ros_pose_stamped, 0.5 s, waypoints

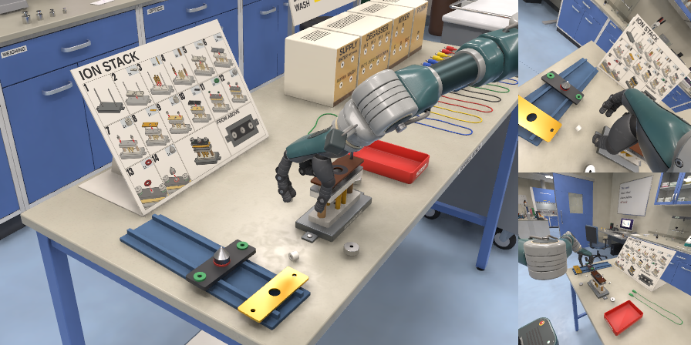R 455 -228 122, 4 0 -100, 99 -16 4, 41, tips 15 19 125, 24 74 126, 6 76 126, -10 40 61, -21 39 55. Base. Camera 167 528 636, 38 -78 -50, -90 -44 0
pose: {position: {x: 0.4546, y: -0.2284, z: 0.1218}, orientation: {x: 0.763, y: 0.646, z: 0.015, w: 0.013}}
gripper: {position: 0.0413}
thumb: {thumb_x: 0.0149, thumb_y: 0.0188, thumb_z: 0.1248}
index: {index_x: 0.0235, index_y: 0.0743, index_z: 0.1258}
middle: {middle_x: 0.0064, middle_y: 0.0760, middle_z: 0.1257}
ring: {ring_x: -0.0096, ring_y: 0.0400, ring_z: 0.0607}
little: {little_x: -0.0214, little_y: 0.0394, little_z: 0.0554}
base: {forward: 0.0000, left: 0.0000, turn_left: 0.000}

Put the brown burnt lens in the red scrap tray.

pose: {position: {x: 0.4497, y: -0.3112, z: 0.1795}, orientation: {x: 0.763, y: 0.646, z: 0.013, w: 0.012}}
gripper: {position: 0.0536}
thumb: {thumb_x: 0.0149, thumb_y: 0.0121, thumb_z: 0.1248}
index: {index_x: 0.0235, index_y: 0.0809, index_z: 0.1258}
middle: {middle_x: 0.0063, middle_y: 0.0815, middle_z: 0.1256}
ring: {ring_x: -0.0096, ring_y: 0.0404, ring_z: 0.0659}
little: {little_x: -0.0217, little_y: 0.0397, little_z: 0.0590}
